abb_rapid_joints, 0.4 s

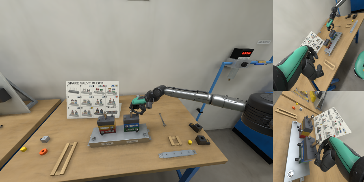R joints 87 42 -96 89 97 -39 -15, 549 -63 172, 3 8 -100, 53 84 8, 1, tips 17 34 106, 19 55 108, 7 45 62, -10 43 56, -22 42 51. L joints 6 69 54 132 108 -109 10, 270 328 446, 0 0 -100, -86 51 0, 12, tips 17 -28 106, 17 -67 108, 6 -44 74, -10 -40 66, -21 -39 59. Torso joints 321. Base. Camera 115 -11 600, 85 -10 -52, -11 -99 1
T_ROB_R: MoveAbsJ [87.4,41.7,-96.1,89.2,96.8,-39.3,-15.3], vmax, fine, tool0;
T_ROB_R: g_MoveTo 0.8;
T_ROB_R: Set_thumb [17.2,34.3,106.2];
T_ROB_R: Set_index [18.7,55.2,107.6];
T_ROB_R: Set_middle [6.6,45.0,62.4];
T_ROB_R: Set_ring [-10.2,42.7,56.1];
T_ROB_R: Set_little [-22.0,41.9,51.0];
T_ROB_L: MoveAbsJ [6.2,69.4,54.0,131.7,107.6,-109.0,9.5], vmax, fine, tool0;
T_ROB_L: g_MoveTo 12.2;
T_ROB_L: Set_thumb [17.2,-27.9,106.2];
T_ROB_L: Set_index [17.2,-66.6,108.0];
T_ROB_L: Set_middle [6.3,-43.5,74.0];
T_ROB_L: Set_ring [-9.8,-40.2,65.7];
T_ROB_L: Set_little [-21.0,-38.7,59.3];
Set_torso [320.8];
Set_base [0.0,0.0,0.0];

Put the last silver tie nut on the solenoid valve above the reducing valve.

T_ROB_R: MoveAbsJ [89.0,42.5,-98.8,92.4,88.4,-36.8,-2.3], vmax, fine, tool0;
T_ROB_R: g_MoveTo 0.4;
T_ROB_R: Set_thumb [18.2,41.3,103.2];
T_ROB_R: Set_index [19.7,48.2,103.6];
T_ROB_R: Set_middle [6.6,45.0,62.3];
T_ROB_R: Set_ring [-10.6,42.2,55.8];
T_ROB_R: Set_little [-21.3,41.1,51.3];
T_ROB_L: g_MoveTo 12.3;
T_ROB_L: Set_thumb [17.1,-27.8,106.2];
T_ROB_L: Set_index [17.1,-66.3,108.0];
T_ROB_L: Set_middle [6.0,-43.7,74.6];
T_ROB_L: Set_ring [-10.0,-40.0,65.3];
T_ROB_L: Set_little [-20.7,-38.8,59.3];
